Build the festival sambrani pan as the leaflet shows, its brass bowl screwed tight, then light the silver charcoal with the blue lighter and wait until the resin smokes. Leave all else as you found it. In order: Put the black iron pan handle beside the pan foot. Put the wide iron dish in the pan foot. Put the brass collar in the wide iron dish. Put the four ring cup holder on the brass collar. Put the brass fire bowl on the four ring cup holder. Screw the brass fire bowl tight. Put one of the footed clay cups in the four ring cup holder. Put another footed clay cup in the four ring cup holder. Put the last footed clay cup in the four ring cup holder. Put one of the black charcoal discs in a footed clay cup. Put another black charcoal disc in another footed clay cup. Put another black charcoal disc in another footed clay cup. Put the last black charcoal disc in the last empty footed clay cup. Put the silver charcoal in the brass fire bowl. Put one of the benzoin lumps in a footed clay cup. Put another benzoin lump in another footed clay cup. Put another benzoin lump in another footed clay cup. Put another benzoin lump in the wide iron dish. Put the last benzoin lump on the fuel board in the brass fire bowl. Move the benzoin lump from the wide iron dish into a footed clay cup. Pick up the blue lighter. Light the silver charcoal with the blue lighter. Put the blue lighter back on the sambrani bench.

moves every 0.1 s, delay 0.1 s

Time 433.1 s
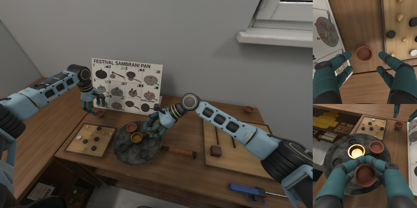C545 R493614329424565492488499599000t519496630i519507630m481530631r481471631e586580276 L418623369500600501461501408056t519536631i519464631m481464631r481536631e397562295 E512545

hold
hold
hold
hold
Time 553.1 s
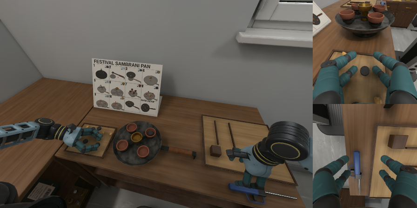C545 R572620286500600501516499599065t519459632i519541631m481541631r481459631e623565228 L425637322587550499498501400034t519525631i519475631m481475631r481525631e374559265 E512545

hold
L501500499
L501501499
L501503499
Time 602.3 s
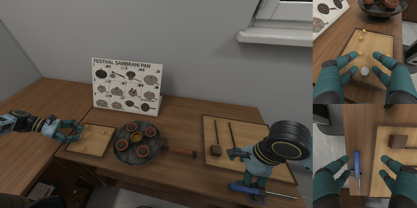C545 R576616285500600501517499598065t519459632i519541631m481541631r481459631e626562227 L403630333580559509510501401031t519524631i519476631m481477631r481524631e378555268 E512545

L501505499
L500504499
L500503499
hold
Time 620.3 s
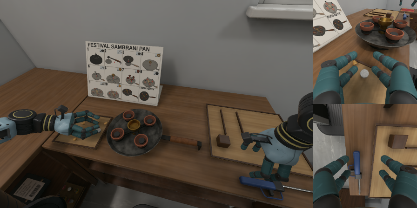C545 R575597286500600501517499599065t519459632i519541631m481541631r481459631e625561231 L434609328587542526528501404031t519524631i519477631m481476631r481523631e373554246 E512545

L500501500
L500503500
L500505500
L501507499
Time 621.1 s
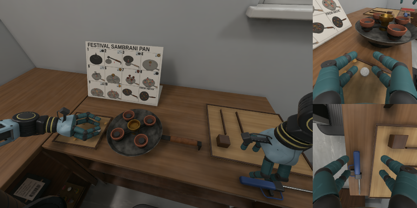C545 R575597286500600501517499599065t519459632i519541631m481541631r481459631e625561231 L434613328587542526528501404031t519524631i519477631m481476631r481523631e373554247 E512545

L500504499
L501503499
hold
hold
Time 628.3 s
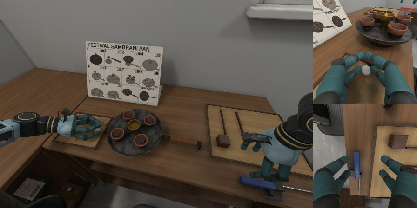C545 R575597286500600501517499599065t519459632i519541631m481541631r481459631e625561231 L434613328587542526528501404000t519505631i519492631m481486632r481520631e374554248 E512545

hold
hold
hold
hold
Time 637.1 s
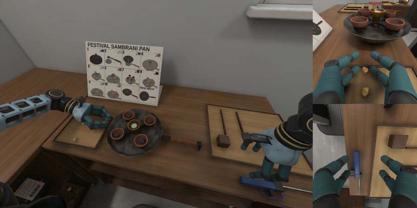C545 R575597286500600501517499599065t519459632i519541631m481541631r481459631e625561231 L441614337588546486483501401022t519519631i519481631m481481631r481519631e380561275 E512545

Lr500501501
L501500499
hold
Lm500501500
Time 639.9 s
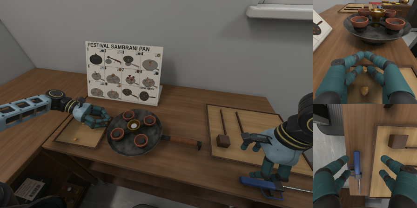C545 R575597286500600501517499599065t519459632i519541631m481541631r481459631e625561231 L441614337588546486483501401000t519505631i519492631m481488632r481512632e380561275 E512545

L501496499t500498499i500503499m500505498
L501495499
L501494499
Lr500495498
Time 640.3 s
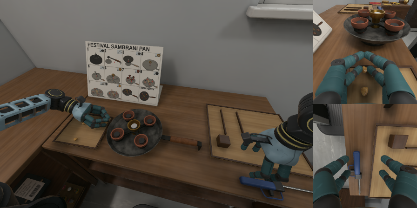C545 R575597286500600501517499599065t519459632i519541631m481541631r481459631e625561231 L441613337588546486483501401000t519505631i519492631m481487632r481512632e380561275 E512545

hold
L500498500
hold
hold
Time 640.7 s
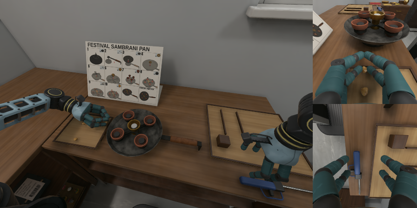C545 R575597286500600501517499599065t519459632i519541631m481541631r481459631e625561231 L441613337588546486483501401000t519505631i519492631m481487632r481512631e380560275 E512545

hold
hold
hold
hold
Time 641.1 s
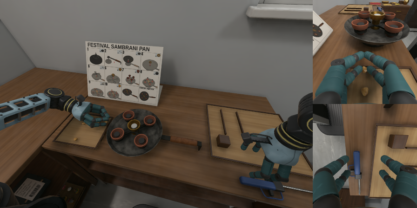C545 R575597286500600501517499599065t519459632i519541631m481541631r481459631e625561231 L441612337588546486483501401000t519505631i519492631m481487632r481512631e380560275 E512545

hold
hold
hold
hold
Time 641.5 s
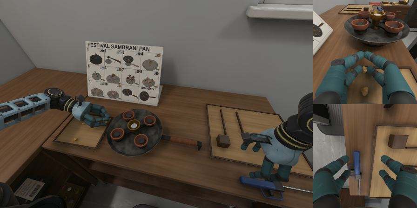C545 R575597286500600501517499599065t519459632i519541631m481541631r481459631e625561231 L441612337588546486483501401000t519505631i519492631m481487632r481512631e380560275 E512545

hold
hold
hold
hold
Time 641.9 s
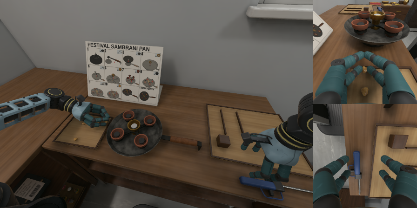C545 R575597286500600501517499599065t519459632i519541631m481541631r481459631e625561231 L441612337588546486483501401000t519505631i519492631m481487632r481512631e380560275 E512545

hold
hold
hold
hold
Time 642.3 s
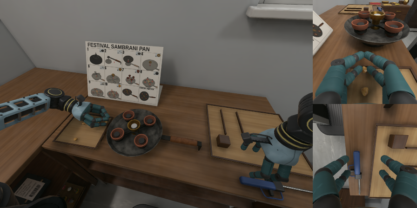C545 R575597286500600501517499599065t519459632i519541631m481541631r481459631e625561231 L441612337588546486483501401000t519505631i519492631m481487632r481512631e380560275 E512545

L501495498501501500500
L502490497
L505483495500502500500
L507476494500503500500
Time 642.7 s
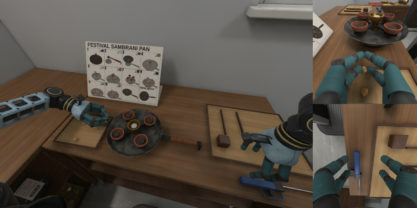C545 R575597286500600501517499599065t519459632i519541631m481541631r481459631e625561231 L441611337588546485483501402000t519505631i519492631m481487632r481512631e380560274 E512545

L509467492500504500500
L512461491500505500500
L517459488500507500500
L523461484500510500500
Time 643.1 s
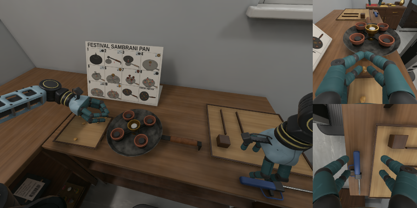C545 R575597286500600501517499599065t519459632i519541631m481541631r481459631e625561231 L444600335587546481478501402000t519505631i519492631m481487632r481512631e379558273 E512545

L530468480500513501500
L535475477501515501500
L539481474501516501500
L541485473501516501500
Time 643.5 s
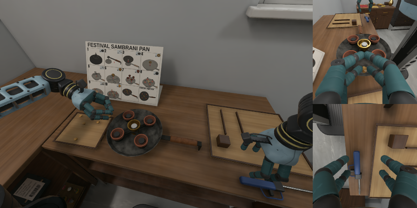C545 R575597286500600501517499599065t519459632i519541631m481541631r481459631e625561231 L454590328583547469465501406000t519505631i519492631m481487632r481512631e379557274 E512545

L542490472500516501500
L542494471500515501500
L542498471500513500500
L541500471500512500500e512502520
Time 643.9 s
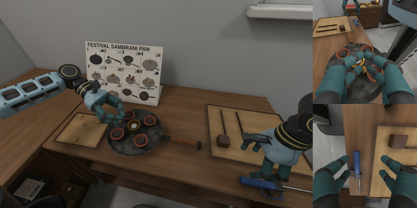C545 R575597286500600501517499599065t519459632i519541631m481541631r481459631e625561231 L468587319575549456449501414000t519505631i519492631m481487632r481512631e382558280 E512545

L540501471500511500500
L538502473500511500500
L534505476500510499500
L528508481500508499500
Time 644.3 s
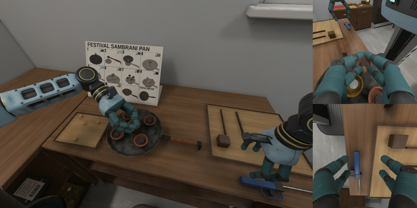C545 R575597286500600501517499599065t519459632i519541631m481541631r481459631e625561231 L481588310569549446438501422000t519505631i519492631m481487632r481512631e386559286 E512545

L518512487
L509515492
L503514496
L501511498
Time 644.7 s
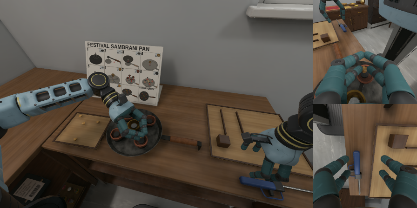C545 R574597286500600501517499599065t519459632i519541631m481541631r481459631e625561231 L486592305566548442434501425000t519505631i519492631m481487632r481512631e390561290 E512545

L500507499
hold
hold
hold
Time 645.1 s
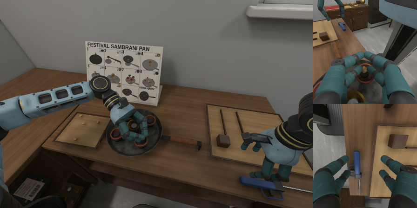C545 R575597286500600501517499599065t519459632i519541631m481541631r481459631e625561231 L487594305566548442434501425000t519505631i519492631m481487632r481512631e390562290 E512545

hold
L499500500
L499502500
L499503500
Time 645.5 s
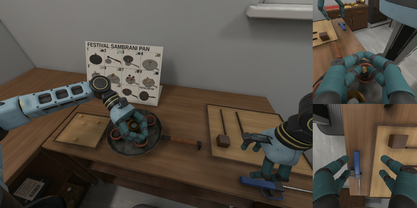C545 R575597286500600501517499599065t519459632i519541631m481541631r481459631e625561231 L487594305566548442434501425000t519505631i519492631m481487632r481512631e390562290 E512545

L500504499
L500503499
hold
hold
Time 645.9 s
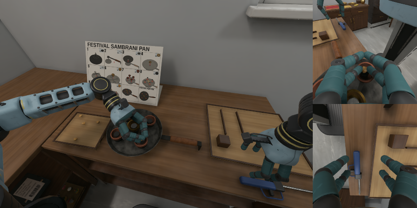C545 R575597286500600501517499599065t519459632i519541631m481541631r481459631e625561231 L487595305566548442434501425000t519505631i519492631m481487632r481512631e390563290 E512545

hold
L499500499t500499499
Lt500502500i500500499m500503499r500498499
Lt500507500i500495499m500499499r500502499
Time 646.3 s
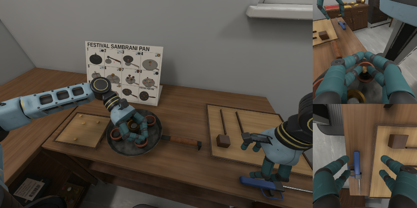C545 R575597286500600501517499599065t519459632i519541631m481541631r481459631e625561231 L486596305566548442434501425000t519506631i519492631m481487632r481512631e390563290 E512545

Lt500510500i500492500m500496499r500504499
Lt500509501i500492501r500504500
Lt500506500m500497500
Lt500502500
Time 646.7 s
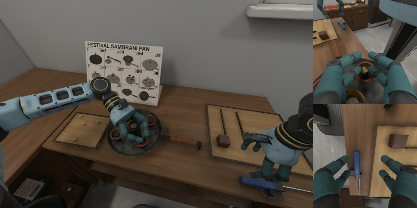C545 R575597286500600501517499599065t519459632i519541631m481541631r481459631e625561231 L486596305566548442434501425014t519515631i519485631m481484631r481516631e390563290 E512545

Li500499500
hold
hold
hold
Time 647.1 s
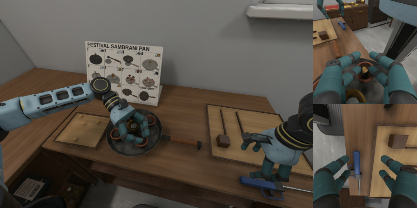C545 R575597286500600501517499599065t519459632i519541631m481541631r481459631e625561231 L486596305566548442434501425017t519517631i519484631m481484631r481517631e390563290 E512545

hold
L500498499
L500492499
L498485500
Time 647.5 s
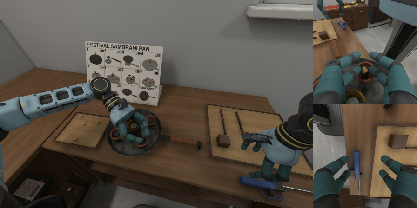C545 R575597286500600501517499599065t519459632i519541631m481541631r481459631e625561231 L486595305566548442434501425017t519517631i519484631m481484631r481517631e390563290 E512545

L489480504500499500500
L476480509500497500500
L463485514500494500500
L454491518500493499500
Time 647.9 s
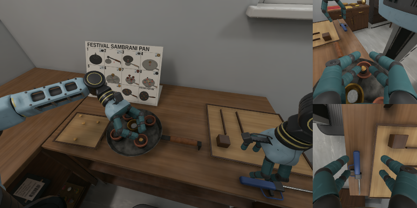C545 R574597286500600501517499599065t519459632i519541631m481541631r481459631e625561231 L482589307567549444435501424017t519517631i519484631m481483631r481517631e388561289 E512545

L448496520499493499500
L446498521499493499500
L446499521499492500500
L446499521499492500500
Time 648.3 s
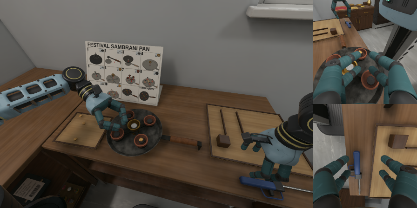C545 R575597286500600501517499599065t519459632i519541631m481541631r481459631e625561231 L466588315572547450442502418017t519517631i519484631m481483631r481517631e383559280 E512545

L446501521500492500500
L446504521500492500500
L447507521500492500500
L447510521500492500500
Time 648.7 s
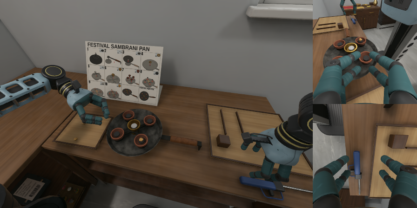C545 R575597286500600501517499599065t519459632i519541631m481541631r481459631e625561231 L448588322577547457451501413017t519517631i519484631m481483631r481517631e380557275 E512545

L447512521500492500500
L447513520500492500500
L447514520499491500500
L449517520500491500500e504502510
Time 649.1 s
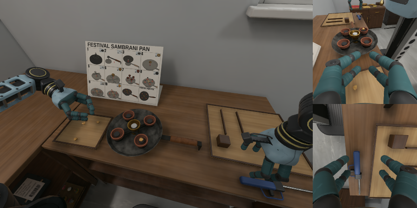C545 R575597286500600501517499599065t519459632i519541631m481541631r481459631e625561231 L428593331582546465460501408017t519517631i519484631m481483631r481517631e379558274 E512545

L457525517500493500500
L468532513
L479534509
L487532505
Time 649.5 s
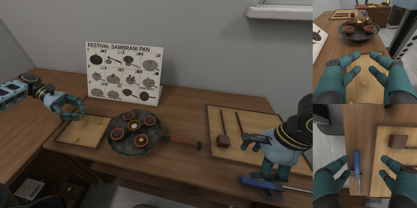C545 R575598286500600501517499599065t519459632i519541631m481541631r481459631e625561231 L417601336584545470466501406017t519517631i519484631m481483631r481517631e381560277 E512545

L492526502
L496518501
L498511500
hold
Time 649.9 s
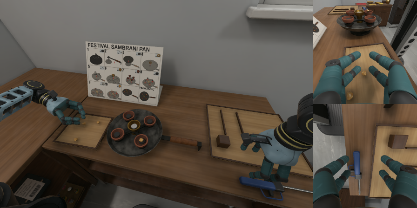C545 R575598286500600501517499599065t519459632i519541631m481541631r481459631e625561231 L414609337584545470466501406017t519517631i519484631m481483631r481517631e384563282 E512545

hold
hold
L500499499
hold
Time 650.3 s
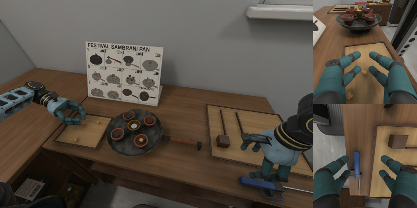C545 R575598286500600501517499599065t519459632i519541631m481541631r481459631e625561231 L414610337584546470466501406017t519517631i519484631m481483631r481517631e384563282 E512545

L500500499t500503500i500497500m500497500r500503500
L501502499
L502505499t500502500i500498500m500498500r500502500
L502508499
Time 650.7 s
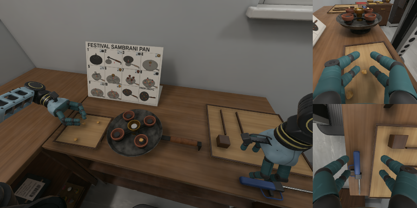C545 R575598286500600501517499599065t519459632i519541631m481541631r481459631e625561231 L414610337584546470466501406021t519519631i519481631m481481631r481519631e384564282 E512545

L502509499
L502509498
L502507498
L501505499
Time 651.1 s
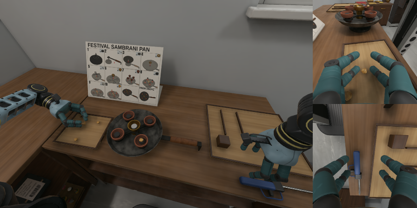C545 R575598286500600501517499599065t519459632i519541631m481541631r481459631e625561231 L414613337584546470466501406022t519519631i519481631m481481631r481519631e385565282 E512545

L501503499
hold
hold
L500500499
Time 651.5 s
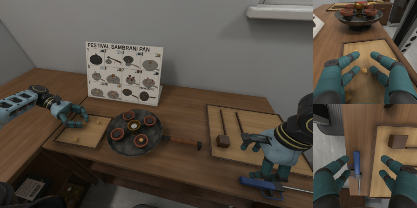C545 R575598286500600501517499599065t519459632i519541631m481541631r481459631e625561231 L415615337584546470466501406022t519519631i519481631m481481631r481519631e385565283 E512545

hold
hold
hold
hold
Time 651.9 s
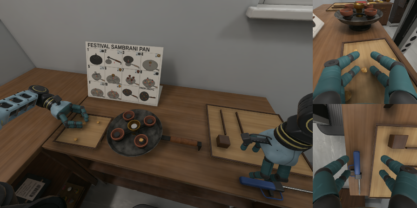C545 R575598286500600501517499599065t519459632i519541631m481541631r481459631e625561231 L414615337584546470466501406022t519519631i519481631m481481631r481519631e385565283 E512545

hold
L501500499
hold
hold
